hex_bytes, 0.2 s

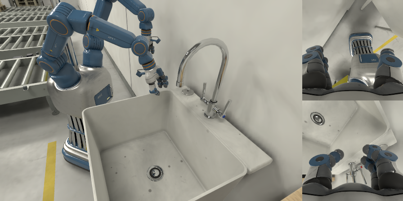R 44 411 674, 40 92 -1, 45 -18 87, 37, tips 0 -30 116, 15 30 118, -15 30 118. L -26 362 994, 0 100 0, -37 0 -93, 115, tips 0 72 116, 15 -71 117, -15 -71 117. Camera 1361, 1 59 81, 100 -1 0

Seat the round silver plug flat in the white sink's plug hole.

7719FA8CE7A772483DC8B8008437ED8007C47F48007C47F4800800800800800800000800800800800800800800800800
